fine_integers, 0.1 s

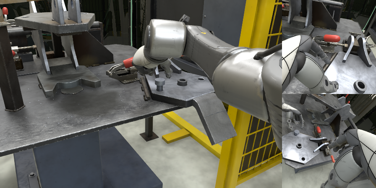R 449 -340 327, 0 0 -100, 100 0 0, 104, tips 9 -10 133, 25 112 135, 7 113 135, -11 113 131. L 698 -158 90, -25 -63 -74, -92 38 -1, 29, tips 13 -19 134, 16 -82 136, 6 -47 80, -11 -44 71. Camera 557 543 341, 25 -87 -42, -96 -27 0
44905,-33966,32663,-22174,-22206,10,10370,877,-986,13311,2491,11222,13493,654,11266,13535,-1140,11305,13135,69832,-15789,8967,13736,-20561,5433,2912,1347,-1948,13407,1609,-8244,13574,645,-4717,7960,-1106,-4380,7079

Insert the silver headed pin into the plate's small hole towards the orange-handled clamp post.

44872,-33923,32699,-22195,-22215,5,10370,878,-986,13311,2491,11222,13493,654,11266,13535,-1140,11305,13136,68541,-12972,13156,13708,-20576,5406,2913,1320,-1980,13406,1601,-8215,13571,638,-4732,7986,-1110,-4416,7030
